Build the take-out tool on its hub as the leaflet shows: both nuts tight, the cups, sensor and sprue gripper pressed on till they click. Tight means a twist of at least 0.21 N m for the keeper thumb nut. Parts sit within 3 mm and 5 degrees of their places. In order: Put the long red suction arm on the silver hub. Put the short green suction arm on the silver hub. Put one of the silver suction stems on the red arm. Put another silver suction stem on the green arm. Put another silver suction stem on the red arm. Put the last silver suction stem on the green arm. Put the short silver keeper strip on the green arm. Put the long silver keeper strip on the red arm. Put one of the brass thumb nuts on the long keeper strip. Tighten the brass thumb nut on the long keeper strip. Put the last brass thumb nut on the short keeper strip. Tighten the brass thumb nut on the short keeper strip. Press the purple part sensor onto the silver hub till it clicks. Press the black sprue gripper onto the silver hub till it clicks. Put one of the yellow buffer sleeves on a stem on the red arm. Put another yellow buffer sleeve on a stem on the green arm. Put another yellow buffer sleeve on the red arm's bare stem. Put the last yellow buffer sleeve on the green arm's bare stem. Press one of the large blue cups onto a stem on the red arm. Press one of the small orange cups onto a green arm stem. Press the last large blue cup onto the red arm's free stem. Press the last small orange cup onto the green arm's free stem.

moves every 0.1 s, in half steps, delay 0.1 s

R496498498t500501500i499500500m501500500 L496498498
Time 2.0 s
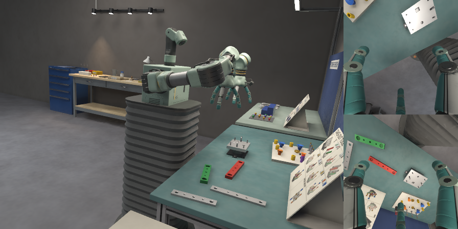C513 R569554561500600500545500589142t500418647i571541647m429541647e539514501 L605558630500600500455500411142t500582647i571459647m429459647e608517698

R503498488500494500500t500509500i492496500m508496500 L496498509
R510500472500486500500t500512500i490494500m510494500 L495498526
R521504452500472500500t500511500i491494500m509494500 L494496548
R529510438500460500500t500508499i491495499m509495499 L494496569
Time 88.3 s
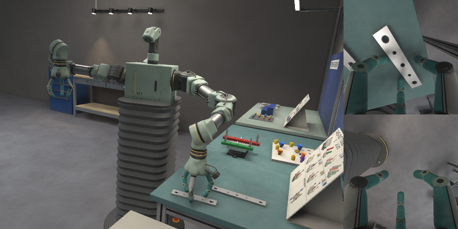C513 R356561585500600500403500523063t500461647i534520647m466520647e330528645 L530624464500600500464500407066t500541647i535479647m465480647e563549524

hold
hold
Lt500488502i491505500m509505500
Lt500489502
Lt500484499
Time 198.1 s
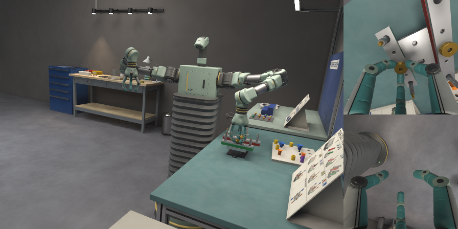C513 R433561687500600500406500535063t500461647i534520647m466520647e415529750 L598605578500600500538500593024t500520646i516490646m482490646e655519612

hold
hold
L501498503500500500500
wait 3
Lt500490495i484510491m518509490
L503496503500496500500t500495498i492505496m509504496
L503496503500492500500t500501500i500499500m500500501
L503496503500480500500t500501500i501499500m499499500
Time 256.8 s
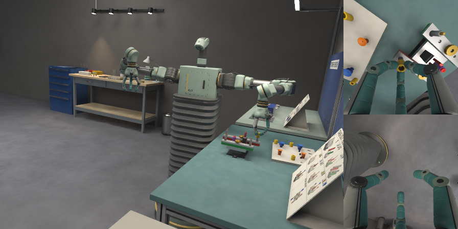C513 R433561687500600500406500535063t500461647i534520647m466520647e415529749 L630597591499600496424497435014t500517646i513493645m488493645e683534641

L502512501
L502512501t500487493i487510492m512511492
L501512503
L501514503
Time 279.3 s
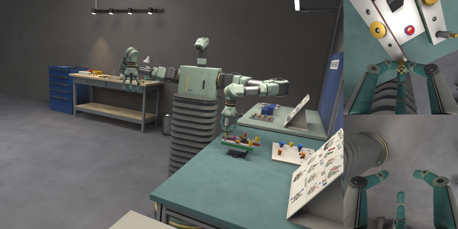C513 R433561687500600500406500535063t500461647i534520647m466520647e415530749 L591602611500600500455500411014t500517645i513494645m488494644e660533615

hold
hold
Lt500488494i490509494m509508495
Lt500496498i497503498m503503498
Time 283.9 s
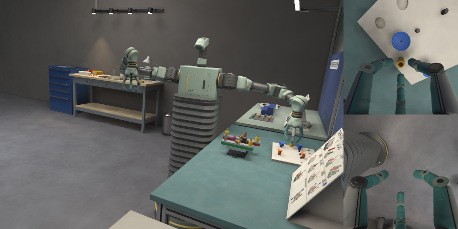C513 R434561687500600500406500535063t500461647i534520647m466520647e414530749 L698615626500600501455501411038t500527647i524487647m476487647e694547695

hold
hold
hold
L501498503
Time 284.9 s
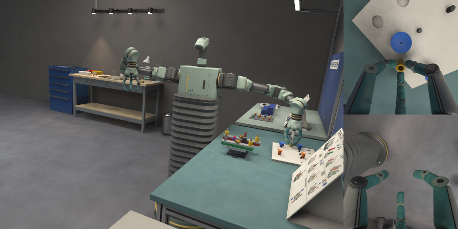C513 R434561687500600500406500535063t500461647i534520647m466520647e414530749 L698618626500600500454501411022t500519646i516491646m484491646e694548695

Lt500490497i488507495m511506495
L499498502t500498500i498501500m502501500e498508504
L499482502t500497499i495503498m504503498
L497462501t500490495i487508492m513507493
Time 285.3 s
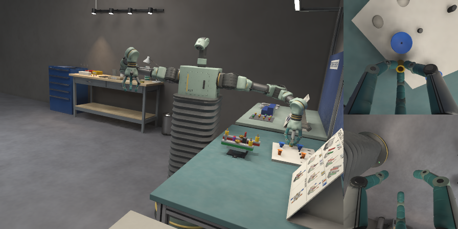C513 R434561687500600500406500535063t500461647i534520647m466520647e414530749 L698618626500600500455501411018t500516646i514492646m485492646e694549695

L490438498t500485492i480512487m520511488
L480418496t500487493i482510489m517509490
L460404487e505466489
L437396479t500488494i483509490m515508491e505468478
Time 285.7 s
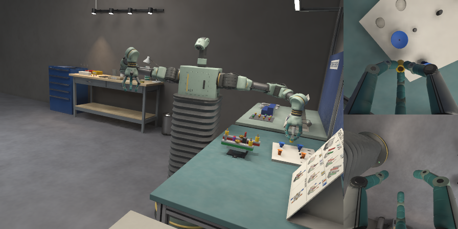C513 R434561687500600500406500535063t500461647i534520647m466520647e414530749 L697610625500600500455500411014t500515645i513493645m487493645e695546695

L414402471e505472463
L397414466e505478450
L383428462m515507491e503484434
L376440459
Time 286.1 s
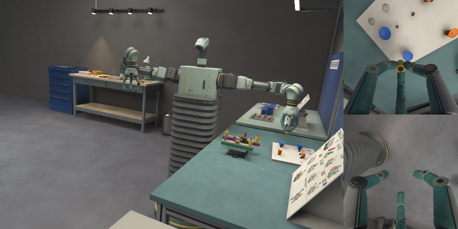C513 R434561687500600500406500535063t500461647i534520647m466520647e414530749 L684595621501600500454500411014t500515645i513492645m487493645e695541691

L371452457
L368462458
L364468456
L364474456499500502500
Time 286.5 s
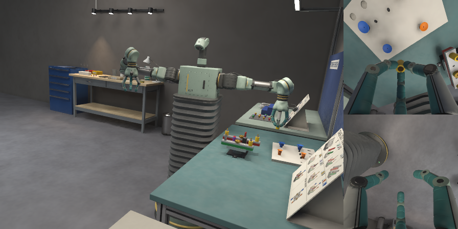C513 R434561687500600500406500535063t500461647i534520647m466520647e414530749 L664588614501600500454501411014t500515645i513492645m487493645e695539678

L362480455
L364484456
L362488455
L362490455
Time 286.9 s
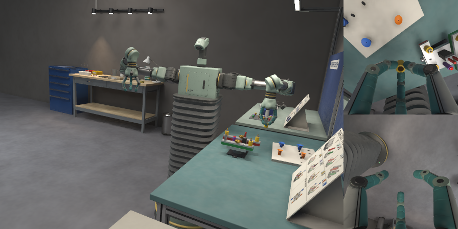C513 R434561687500600500406500535063t500461647i534520647m466520647e414530749 L643585606501600500454501411014t500515645i513492645m487493645e691536659

L362492455
L362494455i484510490m516506492e424468373
L362496455
L362496455
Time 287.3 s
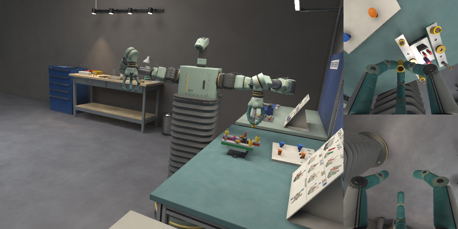C513 R433561687500600500406500535063t500461647i534520647m466520647e414530749 L622584599501600501454501411014t500515645i514492645m487493645e682533639

L362498455
L364498456
L370498458
L378500460
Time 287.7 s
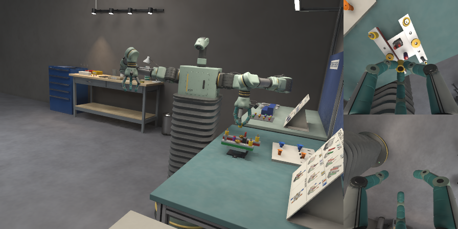C513 R433561687500600500406500535063t500461647i534520647m466520647e415530749 L601584591501600500455501411014t500515645i514492645m487493645e667529621

L401512468
L423524475
L454532486
L476532494t500489494m515506492
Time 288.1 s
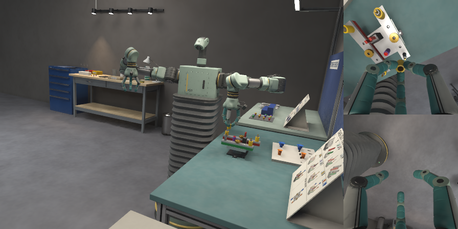C513 R433561687500600500406500535063t500461647i534520647m466520647e415530749 L585586586501600501455501411014t500515645i514492645m487493645e653529609

L494522499
hold
hold
hold
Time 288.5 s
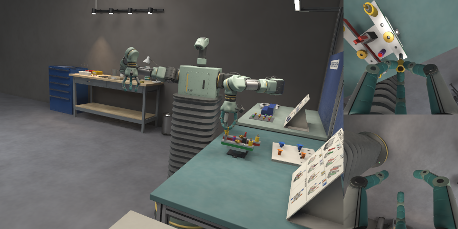C513 R433561687500600500406500535063t500461647i534520647m466520647e415530749 L583590585500600500454501411014t500515645i514492645m487493645e650531608

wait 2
L502502501
L502506501i483511489m516506491
L502510501497500501500
L502512501
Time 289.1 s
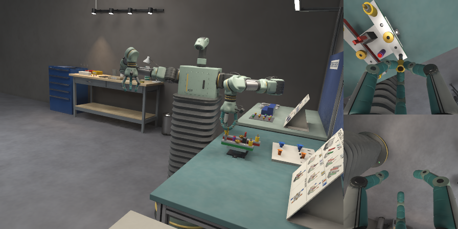C513 R433561687500600500406500535063t500461647i534520647m466520647e415530749 L583590585500600500454500411014t500515645i514493645m487493645e650531608

L504514502
L503512503499500502500
L503512503
L501512503
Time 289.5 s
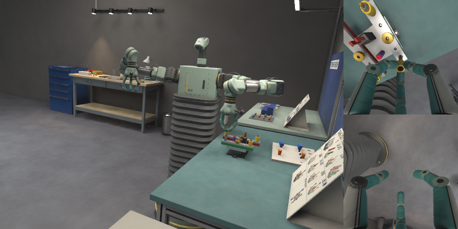C513 R433561687500600500406500535063t500461647i534520647m466520647e415530749 L584593585500600499455499411014t500515645i514493645m488493645e650533608

L502514501
L502514501
L502514501
L501512503
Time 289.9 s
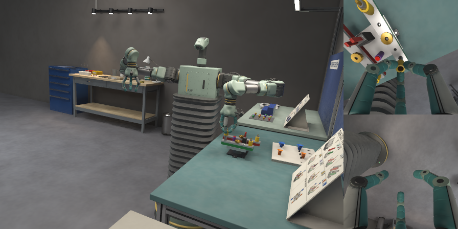C513 R433561687500600500406500535063t500461647i534520647m466520647e415530749 L584595585500600499455499411014t500515645i514493645m488493645e651534608

L501512503
L501512503
L502512501
L502512501
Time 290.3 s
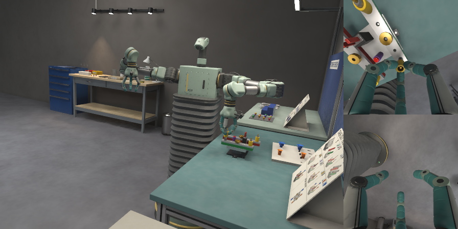C513 R433561687500600500406500535063t500461647i534520647m466520647e415530749 L583598585500600499455499411014t500515645i514493645m488493645e651535608

L502512501t501488494i482510489
L501512503
L501512503
L501514503
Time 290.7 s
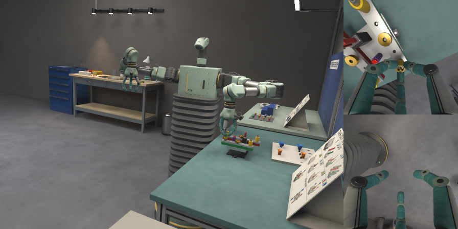C513 R433561687500600500406500535063t500461647i534520647m466520647e415530749 L583600585500600499455499411014t500515645i514493645m488493645e650536608

L502514501
L504512502
L502508501
hold
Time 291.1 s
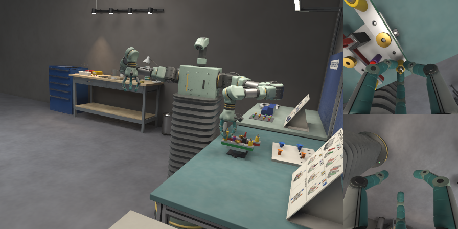C513 R433561687500600500406500535063t500461647i534520647m466520647e415530749 L584602585500600499455499411014t500515645i514493645m488493645e650538608

hold
hold
Lt501491496i486508492m511505494
L501496503t500497499i495503498m504502499
Lt500501500i501500500m499500500
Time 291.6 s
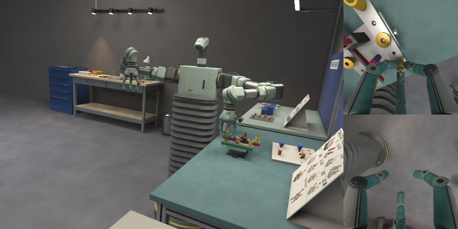C513 R433561687500600500406500535063t500461647i534520647m466520647e415530749 L583603585500600499455499411014t500515645i514493645m487493645e650538608

L502492501t500502500i502499500m498499500
L504478502t500503500i502499500m498498500
L505458502t500504500i503498500m497498500
L513436506t500513501i511493501m489493501
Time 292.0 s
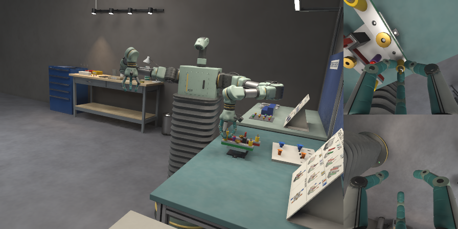C513 R433561687500600500406500535063t500461647i534520647m466520647e415530749 L583602585500600499455499411020t500518645i516491646m485492645e650537608

L529424513t500515501i513492501m486492501
L562430523500498500500
L596448535500496500500t500506500i506496500
L622468545500494500500m497498500
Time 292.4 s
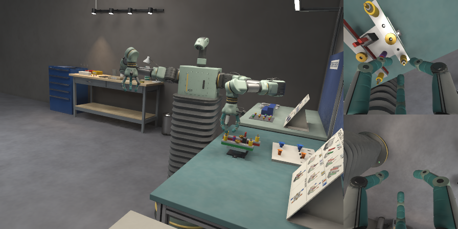C513 R433561687500600500406500535063t500461647i534520647m466520647e415530749 L587592586499600499455499411048t500533646i528484647m473484646e654532610

L636484548
L640492550501494498500
L641498553
L641498553501494498500
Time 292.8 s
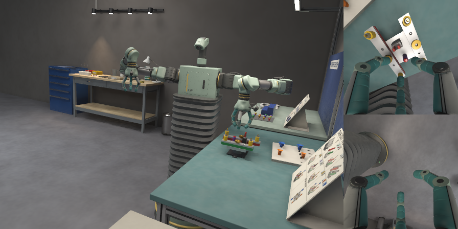C513 R433561687500600500406500535063t500461647i534520647m466520647e415530749 L606588593499600499457498410053t500535646i530483647m470483646e670532624

L641498553
L639498552500494500500
L641498553
L641500553503494499500e554522631
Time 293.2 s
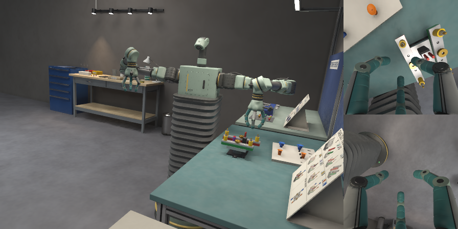C513 R433561687500600500406500535063t500461647i534520647m466520647e415530749 L628588601499600499460499409053t500535646i530483647m470483646e684534643

L641502553e544524628
L639508552503494499500e534524622
L639514552
L637524551501494498500
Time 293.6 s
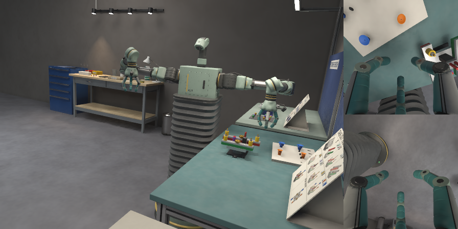C513 R434561687500600500406500535063t500461647i534520647m466520647e414530749 L646589608499600500462499408053t500535646i530483647m470483646e693537664

L634534552
L622548547499496497500
L604564541501496498500e503516573
L575572528e500522546
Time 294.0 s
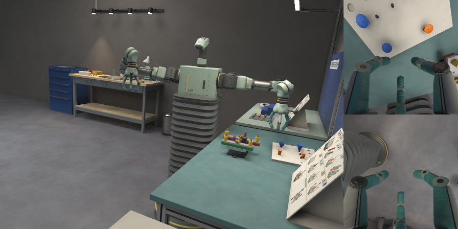C513 R434561687500600500406500535063t500461647i534520647m466520647e414530749 L670594616500600500464500407053t500535646i530483647m470483646e695539681

L548574519501496498500e499526528
L524562510
L510548507
L503530503
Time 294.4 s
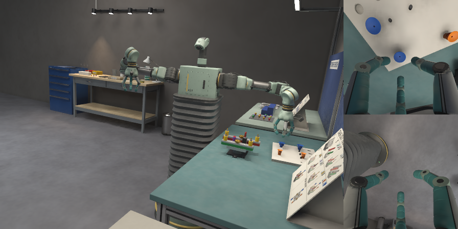C513 R434561687500600500406500535063t500461647i534520647m466520647e414530749 L679605620500600501466501406053t500535646i530483647m470483646e695542687

hold
hold
hold
hold
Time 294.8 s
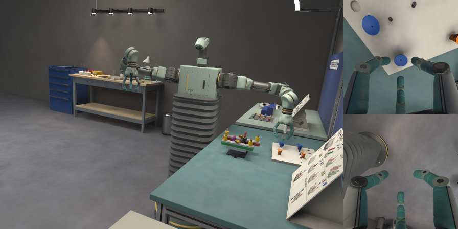C513 R434561687500600500406500535063t500461647i534520647m466520647e414530749 L680609620500600501467501406053t500535646i530483647m470483646e695543687

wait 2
L499510502
L499524502
L501538503
L501544503
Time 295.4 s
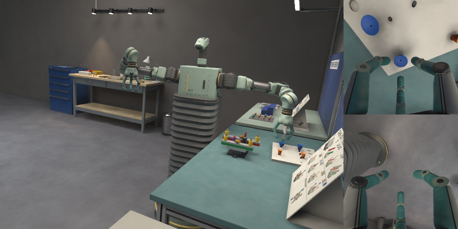C513 R434561687500600500406500535063t500461647i534520647m466520647e414530749 L680610620500600501467501406053t500535646i530483647m470483646e695543687

L501542503
L501534503e498516495
L499522502
hold
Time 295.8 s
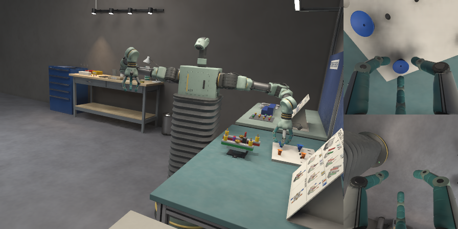C513 R434561687500600500406500535063t500461647i534520647m466520647e414530749 L680617620500600501467501406053t500535646i530483647m470483646e695545687

hold
hold
hold
Lt500496500i496502500m503502500
L502500501t500489500i490506500m510506500
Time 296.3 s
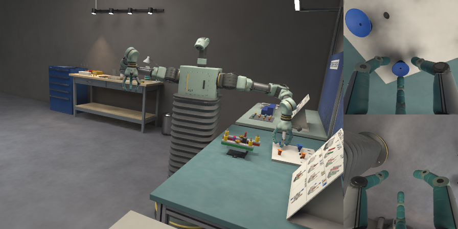C513 R434561687500600500406500535063t500461647i534520647m466520647e414530749 L680619620500600501467501406053t500535646i530483647m470483646e695546687

Lt500489500i490506500
Lt500488500i490506500m510506500
L501500503t500498499i496502499m503502499
L499498502t500490496i487507494m512507494
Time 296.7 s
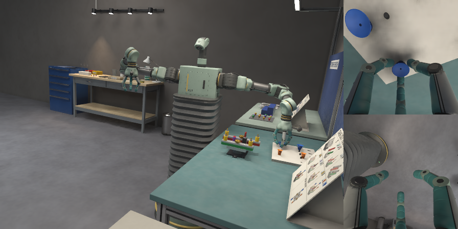C513 R434561687500600500406500535063t500461647i534520647m466520647e414530749 L680619620500600501467501406031t500523646i520488647m480488646e695546686

L499482502t500496499i494504498m505503498
L497458501t500487495i484509492m515509493
L493430497t500480491i475514485m524514486
L485406494t500478489i473515482m527515483e502476495
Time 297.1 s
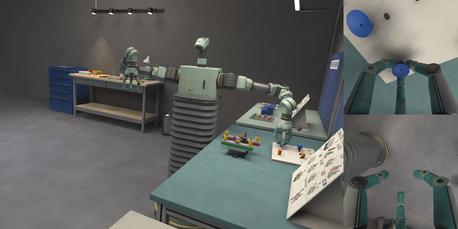C513 R434561687500600500406500535063t500461647i534520647m466520647e414530749 L680617620500600500467501406025t500520646i518490646m482490645e695546687

L468390484t500480489i474514483m525514484e503472479
L447380472t500481490i476514485m523514486e501470457
L423386457t500482491i477513486m522514487e498474429
L403400447t500483491m521513487
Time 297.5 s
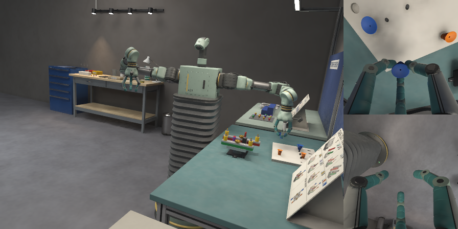C513 R434561687500600500406500535063t500461647i534520647m466520647e414530749 L676602617500600500467500406023t500519645i517490646m483490645e695541685

L388420436t500483492
L379438432t500484492i478512487m521513488
L374454430m520513488
L370466428
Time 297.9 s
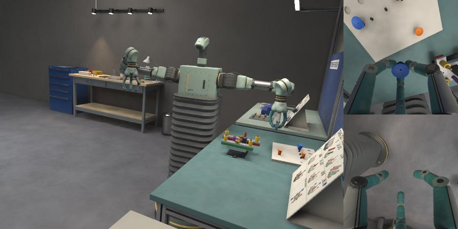C513 R434561687500600500406500535063t500461647i534520647m466520647e414529749 L660589608501600500466501406023t500519646i517490646m483490645e694538669

L372476429499500502500
L377486433
L396502444
L418518458
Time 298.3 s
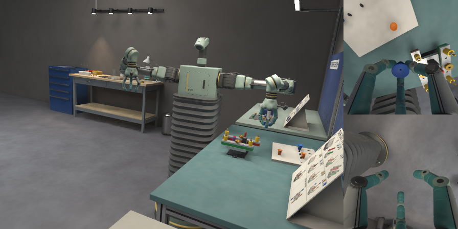C513 R433561687500600500406500535063t500461647i534520647m466520647e415529749 L641584597501600501466501406023t500519646i517490646m483490645e687534648

L450530474
L475532487
L493524497
hold
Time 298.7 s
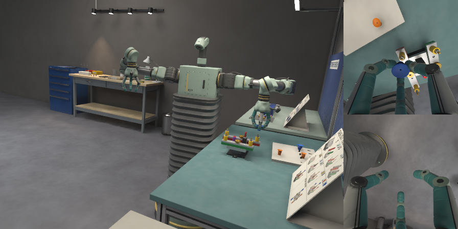C513 R433561687500600500406500535063t500461647i534520647m466520647e415529749 L630588591500600501466501406023t500519646i517490646m483490645e682533638

hold
hold
hold
hold
L501502503
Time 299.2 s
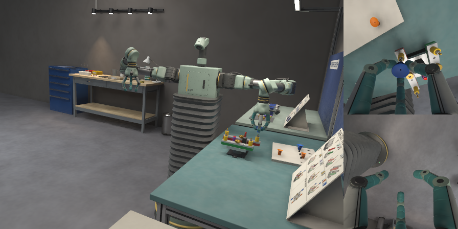C513 R433561687500600500406500535063t500461647i534520647m466520647e415529749 L630590591500600500467500406023t500519646i517490646m483490645e682533638

L501506503498500499500i479511488m519512489
L501512503
L502512501499500497500
L502514501
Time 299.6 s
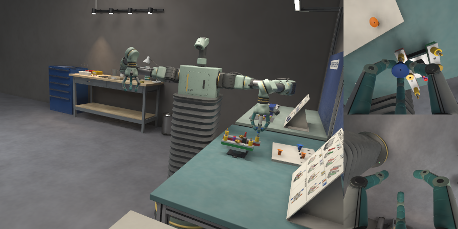C513 R433561687500600500406500535063t500461647i534520647m466520647e415529749 L630591591500600500467500406023t500519646i517490646m483490645e682534638

L499514502
L499514502
L499512502
L501512503
